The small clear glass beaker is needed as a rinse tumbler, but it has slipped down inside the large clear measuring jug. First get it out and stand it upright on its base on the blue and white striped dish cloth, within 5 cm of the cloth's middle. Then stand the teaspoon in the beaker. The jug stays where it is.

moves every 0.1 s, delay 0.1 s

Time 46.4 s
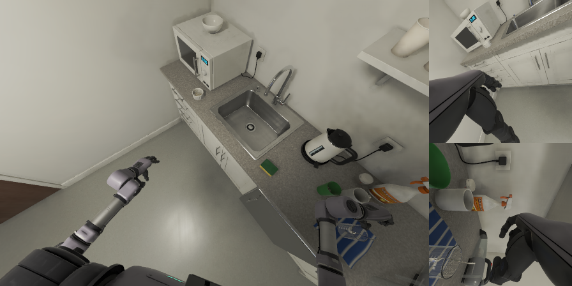C564 R668672243555555437583476551024t515519609i523574609m505544574r489540566l473538559e585645189 L408707310500600500471500404096t515512623i526395624m505394625r484394622l460398603e381632213

hold
hold
hold
hold
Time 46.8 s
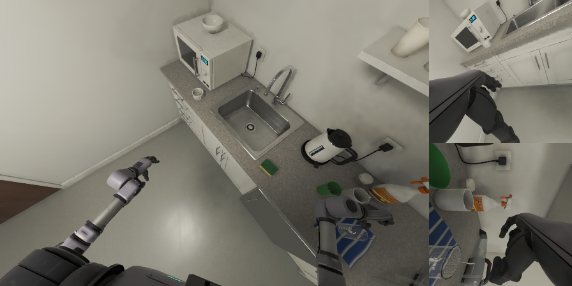C564 R668672244555555437583476551024t515519609i523574609m505544574r489540566l473538559e584645189 L408707310500600500471500404096t515512623i526395624m505394625r484394622l460398603e381632213

hold
hold
hold
hold
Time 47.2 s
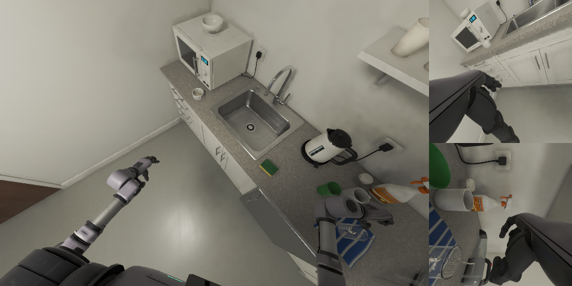C564 R668672244555555437583475551024t515519609i523574609m505544574r489540566l473538559e584645189 L408707310500600500471500404096t515512623i526395624m505394625r484394622l460398603e381632213

done
